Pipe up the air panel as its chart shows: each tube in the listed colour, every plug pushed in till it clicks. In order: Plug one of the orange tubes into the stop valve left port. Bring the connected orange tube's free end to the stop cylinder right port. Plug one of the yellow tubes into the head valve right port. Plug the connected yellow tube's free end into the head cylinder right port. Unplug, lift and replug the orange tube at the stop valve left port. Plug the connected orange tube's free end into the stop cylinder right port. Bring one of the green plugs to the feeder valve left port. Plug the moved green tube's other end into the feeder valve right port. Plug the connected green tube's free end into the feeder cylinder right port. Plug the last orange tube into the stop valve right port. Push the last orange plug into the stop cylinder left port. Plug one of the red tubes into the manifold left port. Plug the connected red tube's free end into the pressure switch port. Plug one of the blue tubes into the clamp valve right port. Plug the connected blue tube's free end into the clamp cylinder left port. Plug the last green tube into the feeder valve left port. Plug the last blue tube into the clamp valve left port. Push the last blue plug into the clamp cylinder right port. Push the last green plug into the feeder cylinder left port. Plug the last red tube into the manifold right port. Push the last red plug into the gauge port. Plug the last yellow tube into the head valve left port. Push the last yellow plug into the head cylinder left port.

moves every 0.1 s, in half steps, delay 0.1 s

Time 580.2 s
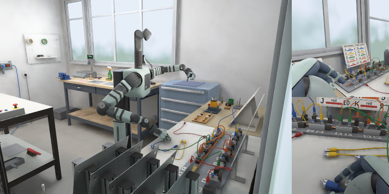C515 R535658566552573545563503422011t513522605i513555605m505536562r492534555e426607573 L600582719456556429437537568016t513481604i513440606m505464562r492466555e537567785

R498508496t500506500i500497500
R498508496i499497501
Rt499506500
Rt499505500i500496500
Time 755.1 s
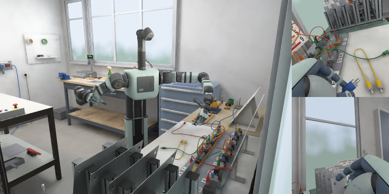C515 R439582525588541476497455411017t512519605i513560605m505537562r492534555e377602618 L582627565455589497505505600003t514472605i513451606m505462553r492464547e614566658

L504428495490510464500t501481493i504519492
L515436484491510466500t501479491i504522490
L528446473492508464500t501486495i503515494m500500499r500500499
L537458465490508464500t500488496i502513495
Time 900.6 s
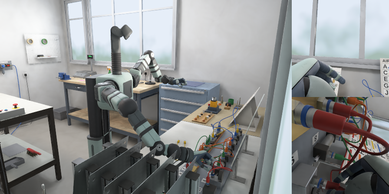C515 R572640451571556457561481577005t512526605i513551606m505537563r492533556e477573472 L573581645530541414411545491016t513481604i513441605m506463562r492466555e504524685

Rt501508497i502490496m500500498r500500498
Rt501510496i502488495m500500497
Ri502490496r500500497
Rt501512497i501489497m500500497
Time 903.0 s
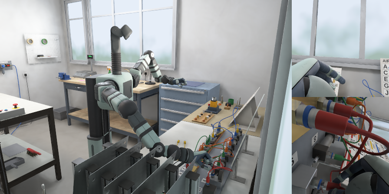C515 R572640452573555459560478577002t510529604i514548606m506538553r492536547e477576472 L573581646530541414411545491016t513481604i513441605m506463562r492466555e504525685

R493512492
hold
hold
R492514491502500501500
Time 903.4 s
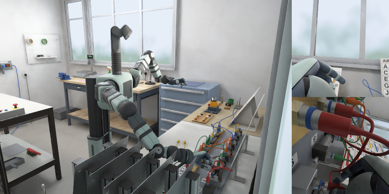C515 R573641451573555459560476576001t509529604i514548606m506538553r492536547e476577472 L573581646530541414411545491016t513481604i513441605m506463562r492466555e504524685

R490518490504500501500
R488520489506500499500
R485522486506500499500t511529486
R485526483506502499500
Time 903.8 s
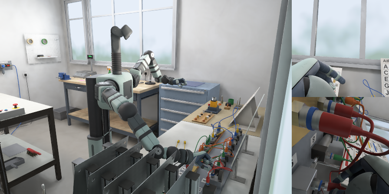C515 R573641452574554461559474576001t509529604i514548606m506538553r492536547e476580473 L573582647530541414411545491016t513481604i513441605m506463562r492466555e504524685

R483528482506502499500t508529486i506470483
hold
hold
hold
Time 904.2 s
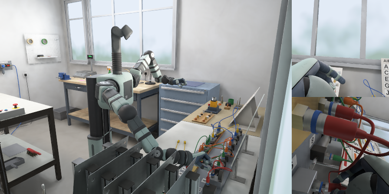C515 R572641452576553462558471576001t507530604i513548606m506538553r492536547e476583473 L574582647530541414411545491016t513481604i513441605m506463562r492466555e504524685

hold
R492510491t509527488i506470484
R497498500t508520492i504478489m500500502r500500502
R498496499t508505499i501494497m500499506r500499504
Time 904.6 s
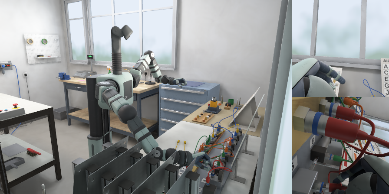C515 R572641452575554462559471575000t505530603i513549606m506538553r492536547e476582473 L574582647530541414411545491016t513481604i513441605m506463562r492466555e504524684

R496498499t506494501i499506499m500499505r500499504
Rt506492501i499508500m500499507r500498506
R496498499500500500500t506492501i499508500r500499505
Rt504495500i499504500
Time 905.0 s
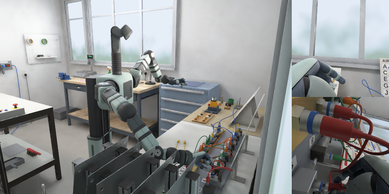C515 R572641452575555462560471575007t511525604i513553605m506536559r492534552e476578472 L574581645530541414411545491016t513481604i513441605m506463562r492466555e504524685

Rt501499500
Rt499501500i500499500
hold
R497500500499500502500
R499498502494500505500
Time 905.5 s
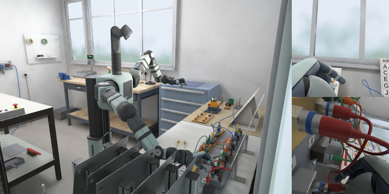C515 R572641452575555462560471575012t513522605i513556605m506536562r492534555e476578472 L573581646530541414411545491016t513481604i513441605m506463562r492466555e504524685

R499496502487500510500
R500496503483500512500
R499496504482500514500
R498496503483500515500
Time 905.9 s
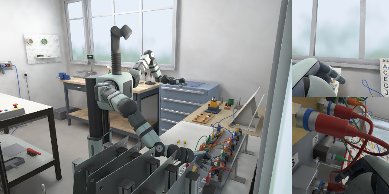C515 R572640452571556457561481577011t513522605i513556605m506536562r492534555e477573472 L573581645530541414411545491016t513481604i513441605m506463562r492466555e504524685

R499496502485500513500
R497496500490500507500
hold
hold
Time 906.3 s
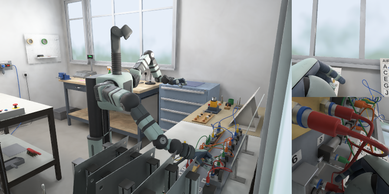C515 R572640452566557451562495578011t513522605i513556605m506536562r492534555e479566473 L573581646530541414411545491016t513481604i513441605m506463562r492466555e504524685

hold
R498498499508502503500
R500498497514506508500e494502498
R500496497516506509500
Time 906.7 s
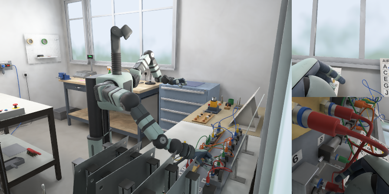C515 R572640452565559452562494578011t513522605i513556605m506536562r492534555e479566473 L573581645530541414411545491016t513481604i513441605m506463562r492466555e504524685

R500496497514506508500
R500496497514506508500
R500496497514506508500
R498496499509504504500
